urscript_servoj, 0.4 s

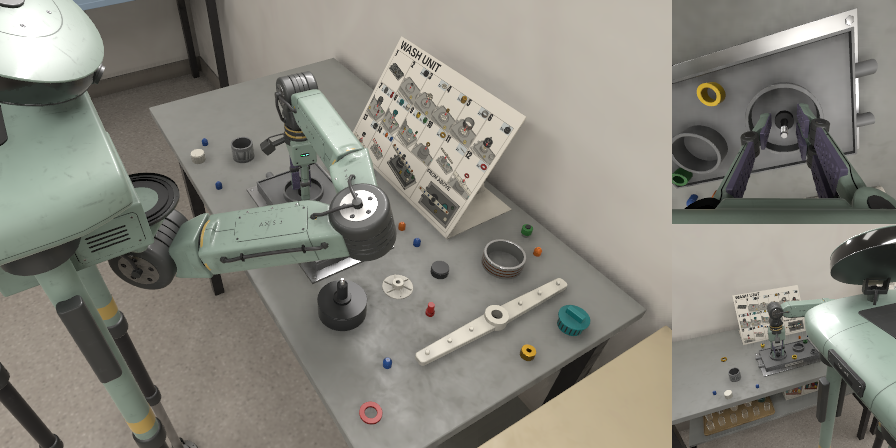R joints 39 101 -78 122 -74 94 -80, 588 157 49, 0 0 -100, 26 97 0, 32. Torso joints 616. Base. Camera 189 -690 824, 36 63 -69, 87 -50 0
servoj([0.6844, 1.7590, -1.3606, 2.1336, -1.3002, 1.6455, -1.4024])
rq_move(187)
set_torso([0.616])
set_base([0.000, 0.000, 0.0000])

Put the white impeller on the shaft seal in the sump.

servoj([0.7064, 1.8256, -1.2579, 2.0829, -1.1946, 1.7072, -1.3591])
set_base([0.000, 0.000, 0.0001])
